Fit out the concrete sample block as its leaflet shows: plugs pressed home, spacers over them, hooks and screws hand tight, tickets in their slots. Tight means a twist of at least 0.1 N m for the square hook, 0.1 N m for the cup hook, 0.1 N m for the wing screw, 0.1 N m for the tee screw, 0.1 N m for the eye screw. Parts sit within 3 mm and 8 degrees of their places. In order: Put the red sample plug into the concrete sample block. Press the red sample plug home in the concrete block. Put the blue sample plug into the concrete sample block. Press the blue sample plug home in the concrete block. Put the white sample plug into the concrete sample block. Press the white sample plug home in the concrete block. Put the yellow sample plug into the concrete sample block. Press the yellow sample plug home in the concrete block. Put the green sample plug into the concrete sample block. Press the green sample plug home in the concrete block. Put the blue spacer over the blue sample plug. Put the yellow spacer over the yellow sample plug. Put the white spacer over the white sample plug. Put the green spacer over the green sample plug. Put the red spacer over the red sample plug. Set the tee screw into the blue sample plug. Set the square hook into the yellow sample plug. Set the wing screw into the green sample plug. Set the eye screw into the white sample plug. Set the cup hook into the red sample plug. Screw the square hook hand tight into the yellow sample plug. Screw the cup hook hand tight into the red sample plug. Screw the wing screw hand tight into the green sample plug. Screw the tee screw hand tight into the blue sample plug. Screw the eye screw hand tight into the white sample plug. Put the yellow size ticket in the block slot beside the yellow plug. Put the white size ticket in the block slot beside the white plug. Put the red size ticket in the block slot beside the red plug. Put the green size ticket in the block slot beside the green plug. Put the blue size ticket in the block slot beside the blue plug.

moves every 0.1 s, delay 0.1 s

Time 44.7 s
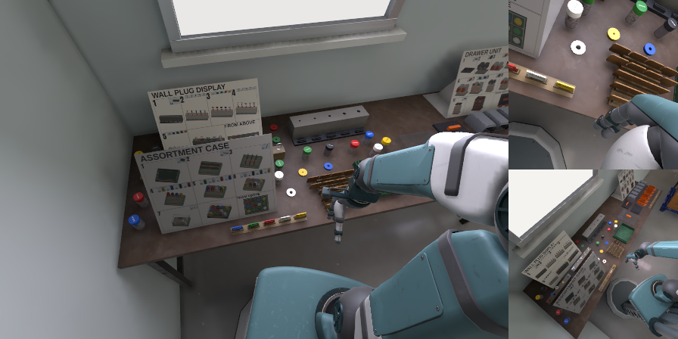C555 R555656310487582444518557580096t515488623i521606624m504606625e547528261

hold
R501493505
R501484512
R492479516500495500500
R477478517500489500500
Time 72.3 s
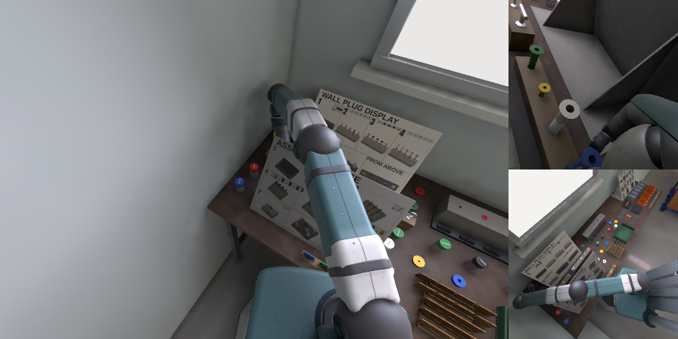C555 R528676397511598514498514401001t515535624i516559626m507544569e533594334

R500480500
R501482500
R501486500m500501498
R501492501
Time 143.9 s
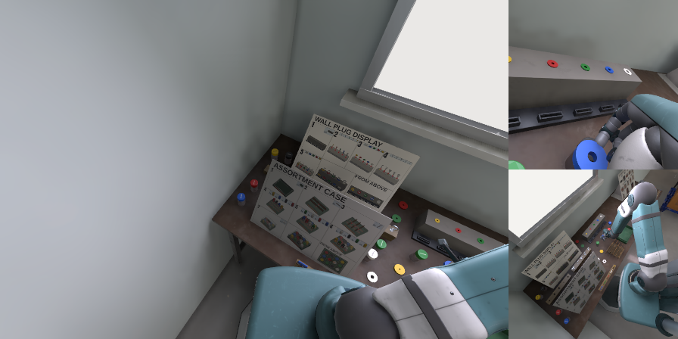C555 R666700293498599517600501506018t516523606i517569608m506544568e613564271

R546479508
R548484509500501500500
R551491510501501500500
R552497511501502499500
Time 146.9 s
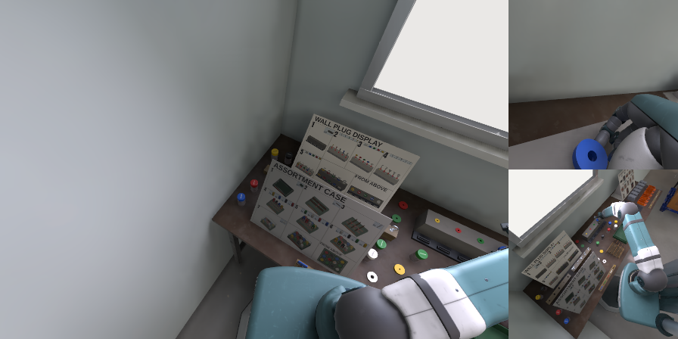C555 R717705304499598518600500503023t517520607i517572608m506544565e626595273

Rt499496500i499506500m500500506
Rt499498500i499503500m500500506
R500500500m500500505
R499495500
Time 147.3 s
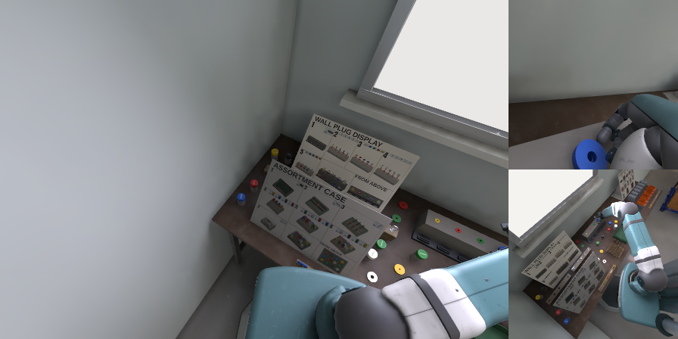C555 R717705304499598518600500503029t516516607i516577608m506544572e626594273

R498489500m500500502
R497487499
R496490497t501500500
R497495498
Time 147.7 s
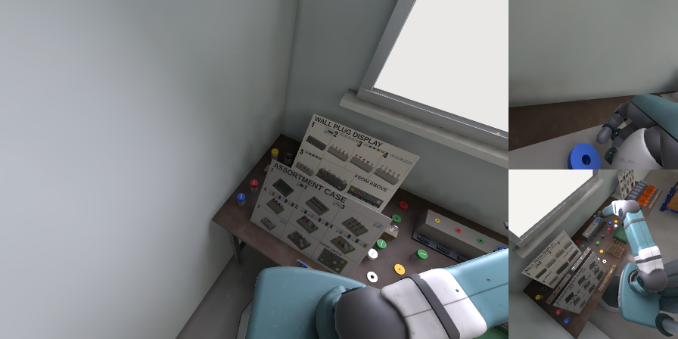C555 R716700303500598518600500503030t516516607i516577608m506544574e625590273

hold
hold
hold
R502502500496494500500
R504504501491488499500
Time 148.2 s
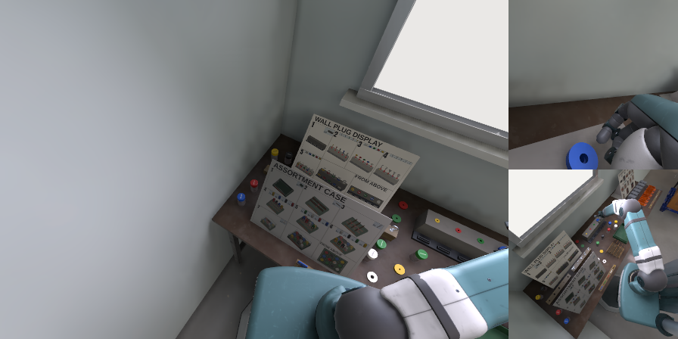C555 R716700303499599515600500506030t516516607i516577608m506544574e625590273

R505505503489485499500
R505506503489485498500
R504508502493490499500
R504508502
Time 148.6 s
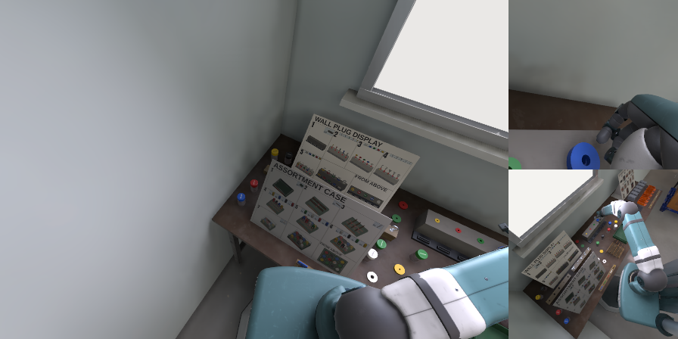C555 R718703303499600500597501526030t516516607i516577608m506544574e626595274

R504506502
R503502502
R502500501
R501499501500500499500
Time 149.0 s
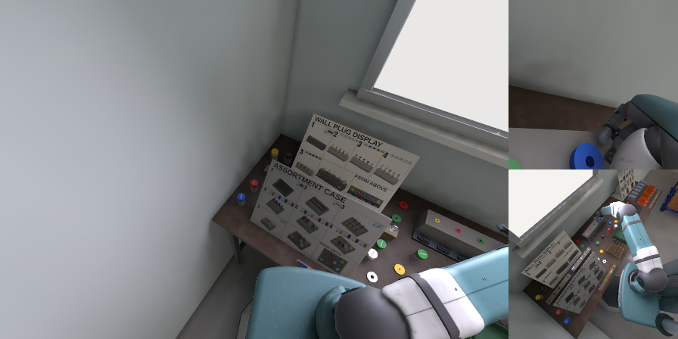C555 R719705304499600500597501526030t516516607i516577608m506544574e626598274

R501499500
hold
R498496499
R495493499
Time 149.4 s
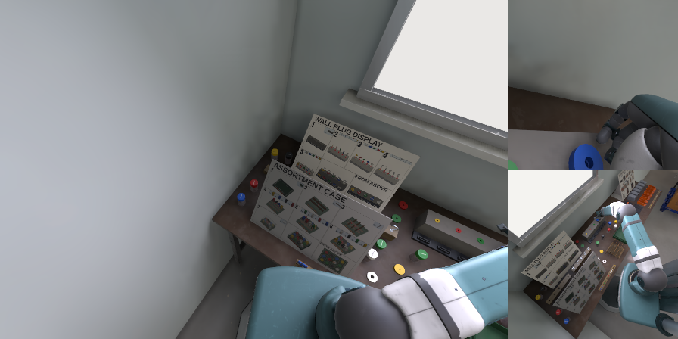C555 R719704304500600500596500526030t516516607i516577608m506544574e626597274

R492490497
R491488496
R493492496
hold
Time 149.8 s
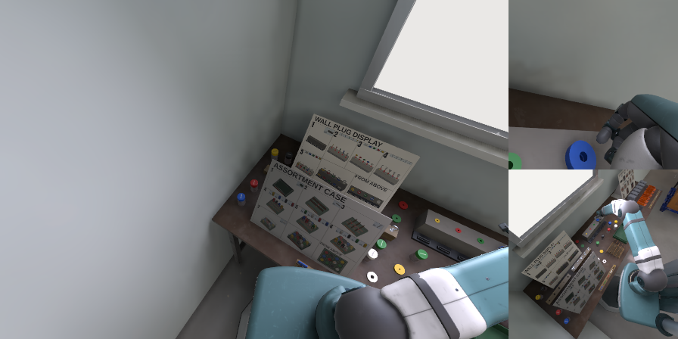C555 R716700302500600500597500526030t516516607i516577608m506544574e625590273

hold
hold
R488500499501502500500
R474499497503503500500
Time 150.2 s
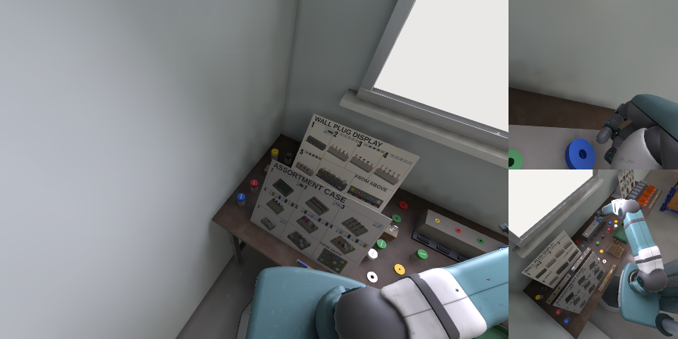C555 R714700302500600501597500525030t516516607i516577608m506544574e624588273

R461499495504505501500
R452499494505506501500
R446501493506506501500
R445503492506506501500
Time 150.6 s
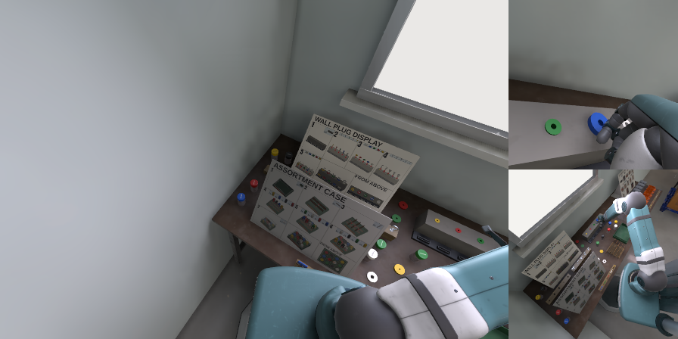C555 R694700300500600509599498517030t516516607i516577608m506544574e619575273

R444505493506506501500
R444506495506506501500
R445508495506506502500
R446509494506506502500
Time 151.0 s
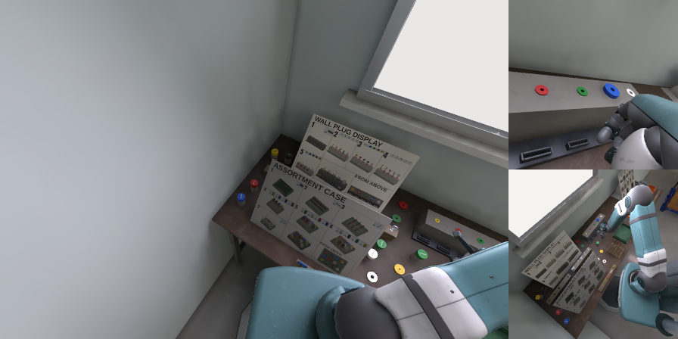C555 R670702297500598518600498508030t516516607i516577608m506544574e615568274

R446510494506505501500
R446510494506505501500
R445512494506505502500
R447513495506504502500
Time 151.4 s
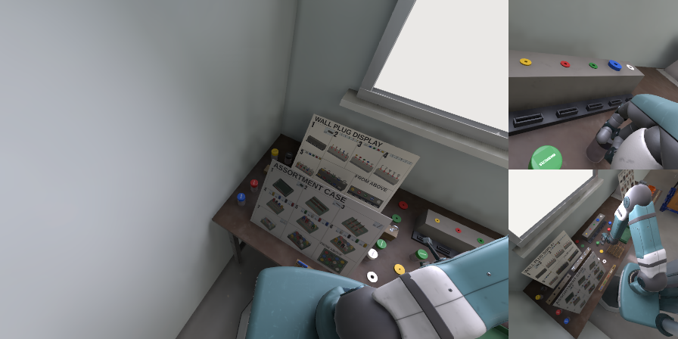C555 R646706295501596527600499500030t516516607i516577608m506544574e614569276

R454517497506503501500
R465521498505503501500
R480522499
R493520500
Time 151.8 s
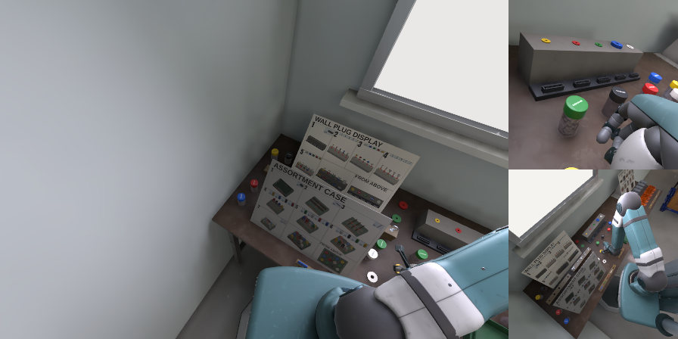C555 R631714294501594534600500496030t516516607i516577608m506544574e618580281

R499512501
hold
hold
hold
R501506502
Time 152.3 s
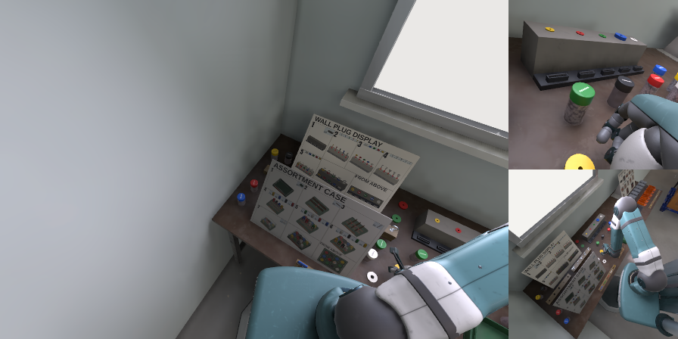C555 R631718294501594534600501496030t516516607i516577608m506544574e619583281

R502512505500499500500
R503514505
R502514502
R500513500
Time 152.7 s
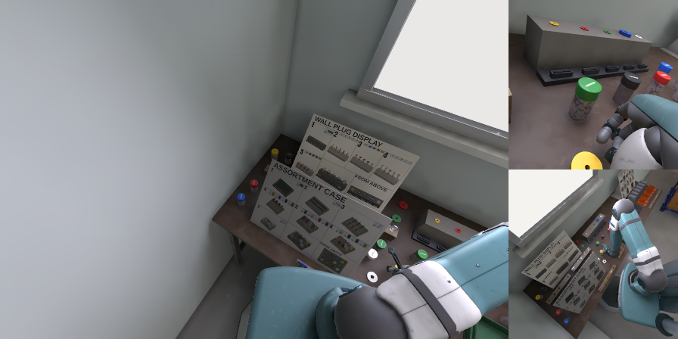C555 R632722296500594534600501497030t516516607i516577608m506544574e621589283

R500511500
R500506500
hold
hold
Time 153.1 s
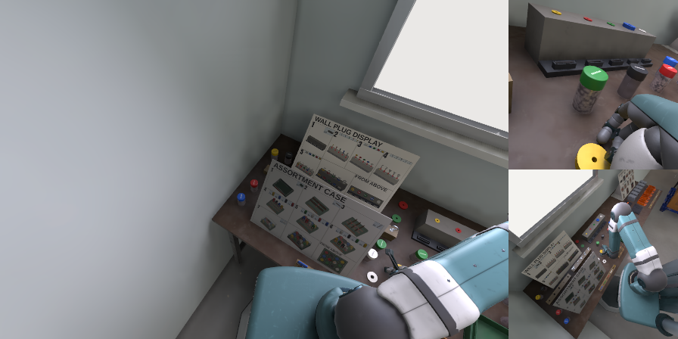C555 R632726296501594534600501497029t516516607i516577608m506544574e622592283

hold
Rt500505500i501495500
hold
Ri500495500
Rt500503500i500495500
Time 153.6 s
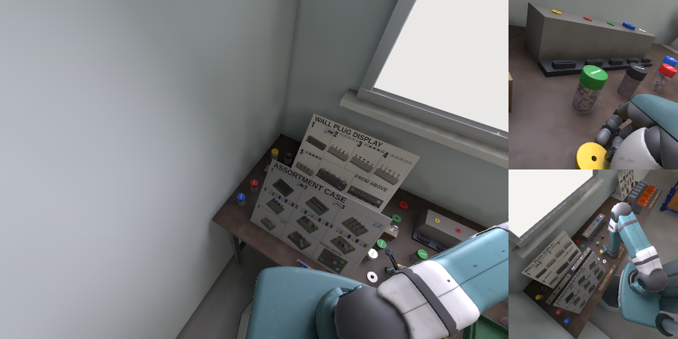C555 R632726296500594534600501497023t516520607i517573608m506544574e622592283

Ri500495500
Ri501495500
Rt500499499i500499499
Rt500501499i500498499m500500497
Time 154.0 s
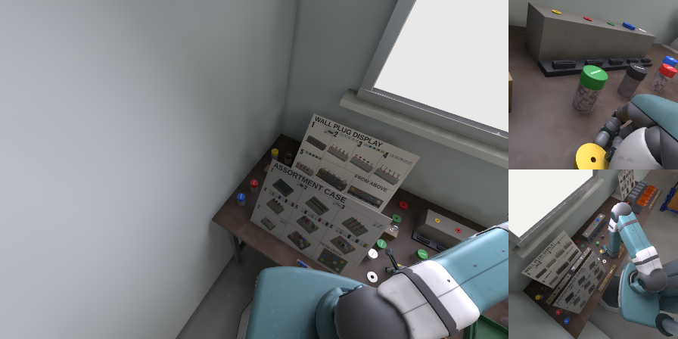C555 R632726296500594534600501497021t516521607i517569608m506544574e622592283

Rt500502499
R501499500t501504499i501496499m500500497
R501497500m500500497
R500493500m500500497
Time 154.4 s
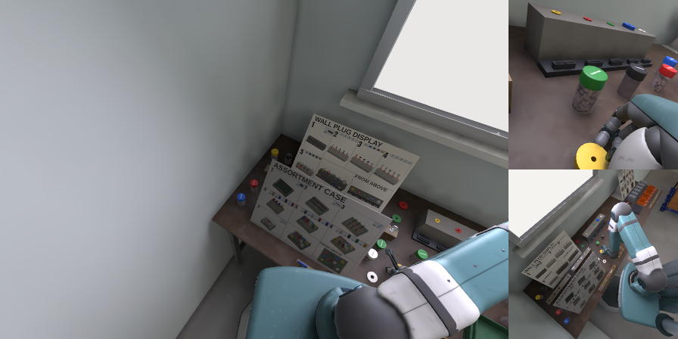C555 R632726296501594534600501497019t517522606i517569608m506544570e621591283

R500487500m500500497
R500483500t499501499m500500497
R499483499i500497499
R499487499t499501500m500501500
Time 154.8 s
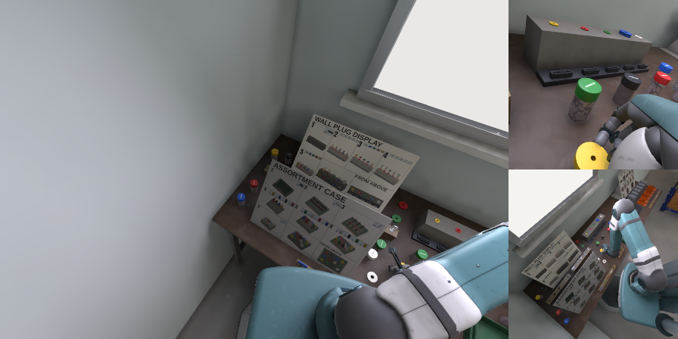C555 R632719295501594534600501497019t517523606i517569608m506544566e620584282

R500493500t500501500m500500501
hold
hold
hold
R501489501
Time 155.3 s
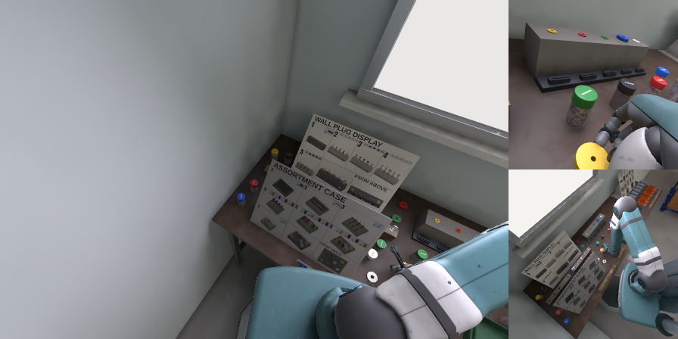C555 R632717295501594534600501497019t517522607i517569608m506544567e619582282

R503476503500499500500
R506464506
R511458510500499500500
R518461517500498500500
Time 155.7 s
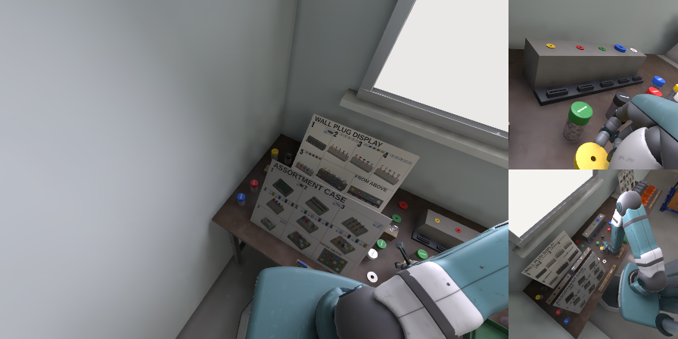C555 R634706297500594534600500498019t517522607i517569608m506544567e611567280

R525469525500497500500
R532479531500496500500
R536488535500496500500
R537495535500497500500
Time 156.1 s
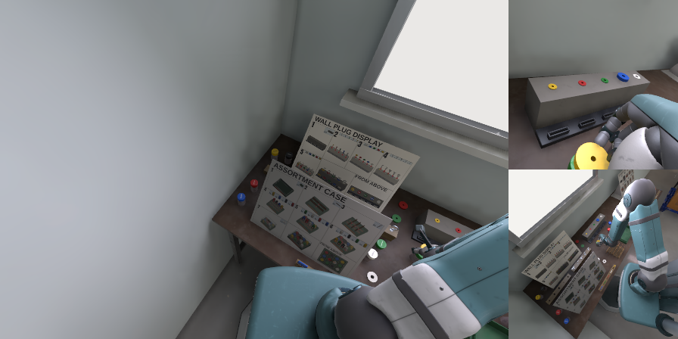C555 R646694308499594534600500503019t517522607i517569608m506544567e605559281

R536498533501498500500
R537499534501498500500
R538499534500498500500t500502499i501496499
R535501532500498499500m500500499
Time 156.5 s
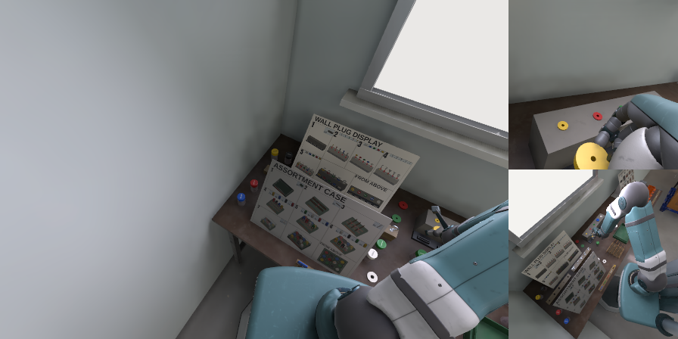C555 R662693323497594534600501506019t517523607i517569608m506544567e607564285

R530504528501498499500i501495499
R517510517t500502499m500501498
R506515505
R500511499
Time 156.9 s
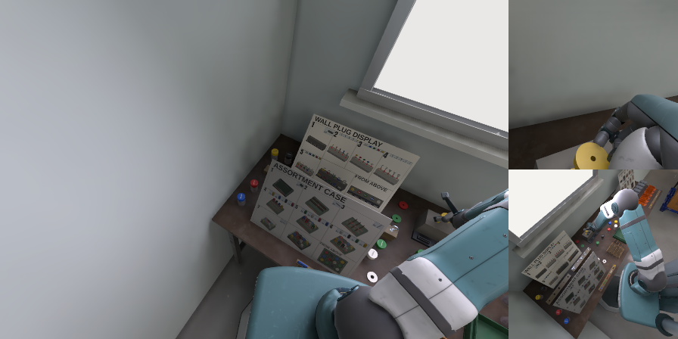C555 R673696333496594534600501509019t517523607i517569608m506544566e610571288

hold
hold
R500500500
R500501501
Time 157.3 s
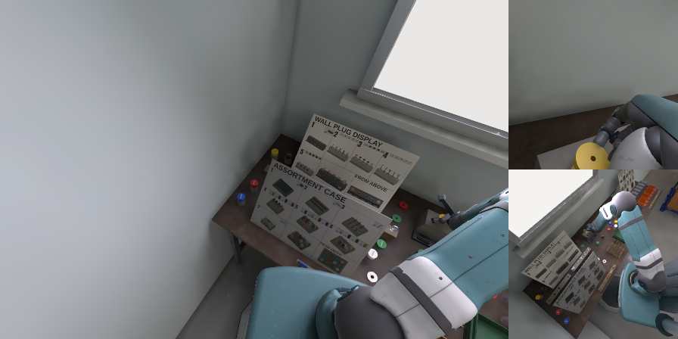C555 R673698333497594534600500508019t517523607i517569608m506545565e610572289

R500506503
R500512504501499499500
R500514504
R500512503
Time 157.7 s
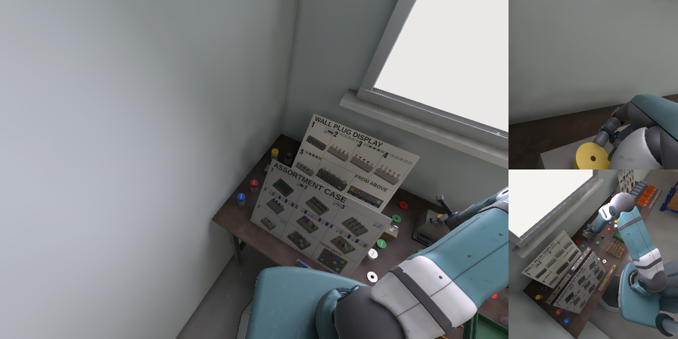C555 R673702334497594535600500509019t517523607i517569608m506545565e612576290

R500509502
R499507500
R500503500
hold
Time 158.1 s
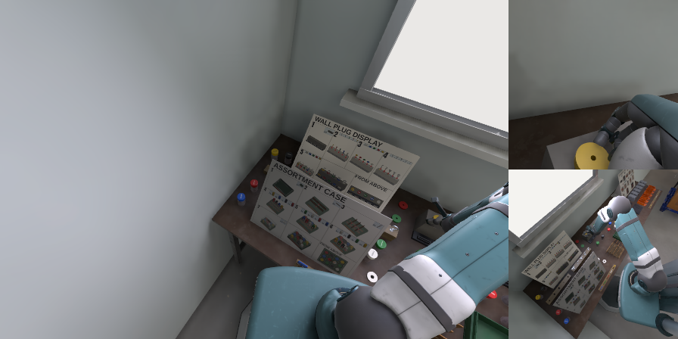C555 R673705335497594535600499509018t517523606i517569608m506545565e613578291

hold
Rt500501500i500498499
Rt499500500i500499500
Rt500498500i500502500
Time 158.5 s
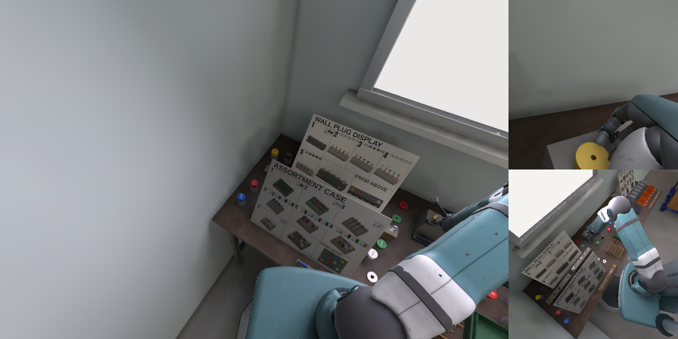C555 R673705335497594535600499509019t518523606i517569608m506545565e613578291

Rt499495501i500504500
Rt498492501i499509499m500499502
Rt497492501i498509500m500499505
Rt498493501i499505500m500500506
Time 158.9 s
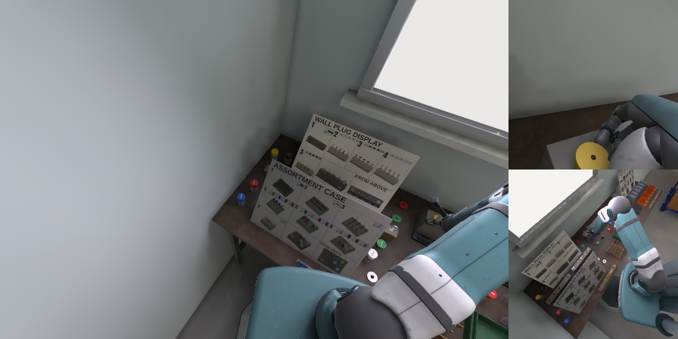C555 R673705335497594535600499509027t517518607i517576608m506544566e613578291

Rt498494500i499500500m500500506
R499499500i500499500
R498493499t499496500i500499500
R498489498m500500501
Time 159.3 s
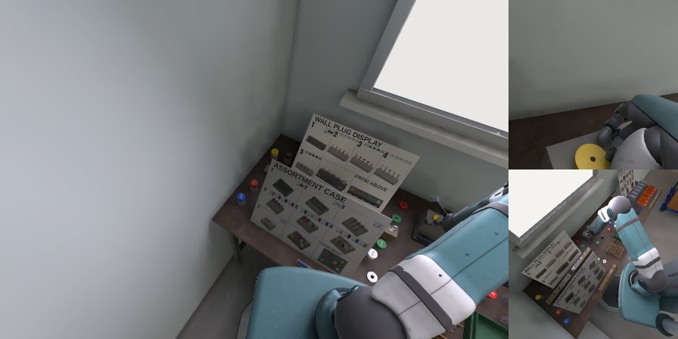C555 R673704335497594535600500509033t515513608i516578608m506544573e612577291

R498489497t501503499
R498492498t501504499
hold
hold
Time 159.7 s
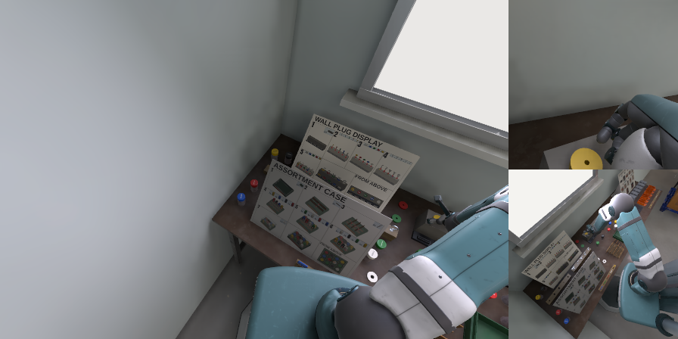C555 R672700334498594535600499509030t515516607i516578608m506544574e611574290

R500500500
hold
R500500501498498499500
R499501502494493498500
R498503503490487497500
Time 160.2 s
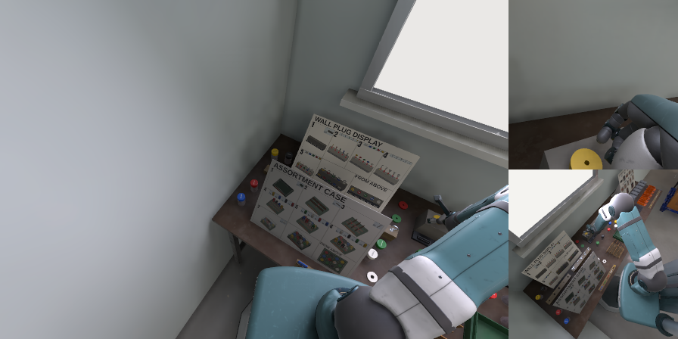C555 R672700334497595531599498514030t516516607i516578608m506544574e611574290

R497504505486482496500
R497504507485480495500
R497504507485479495500
R498505505487482496500
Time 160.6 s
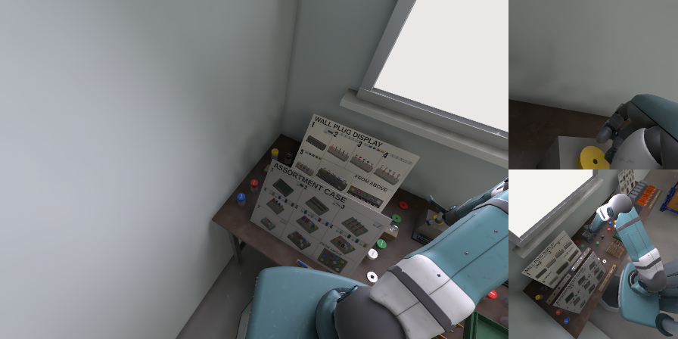C555 R671702336498600509590498543030t516516607i516578608m506544574e610575292

R498507503491487498500
R498507500495493499500
R498505498
R498503497
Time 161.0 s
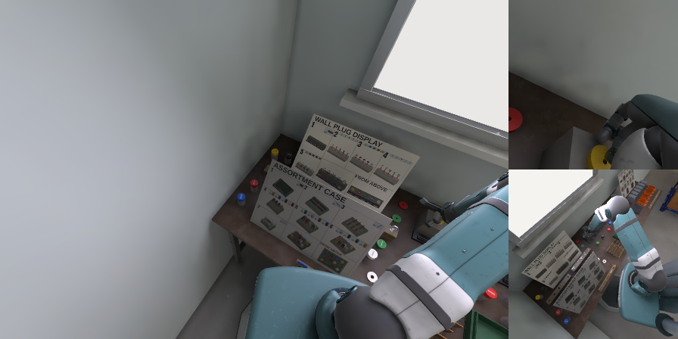C555 R670705336499600500584501554030t516516607i516578608m506544574e610576293

R498502497
R498501497
R498501497i500499500
hold
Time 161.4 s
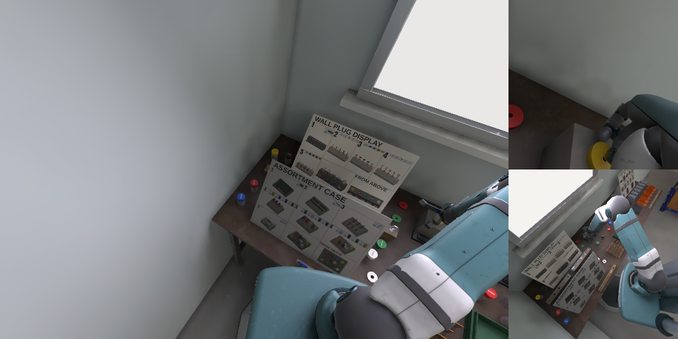C555 R669705335500600500584500554030t516516607i516578607m506544574e610576293

R500501500
R502497500
R503492500
R505489497500501500500
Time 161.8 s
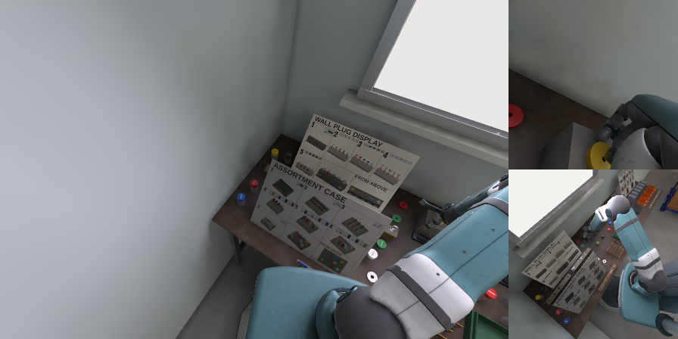C555 R670704335499600500585501553029t516516607i516577607m506544574e610575292

R509489492500502500500
R508493492500502500500
R504497496
hold
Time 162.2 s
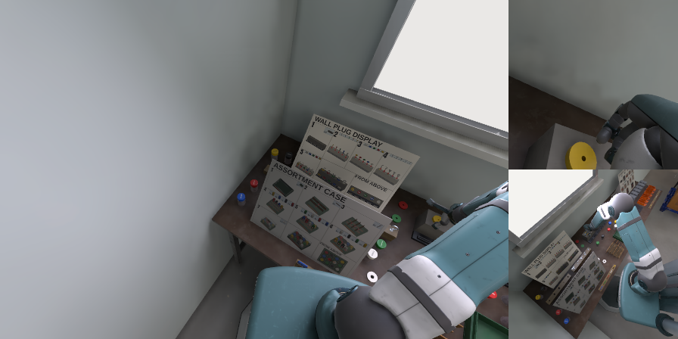C555 R672701332499600500586501551029t516516607i516577607m506544574e610573291

hold
R501491500
R501483501
R500482501
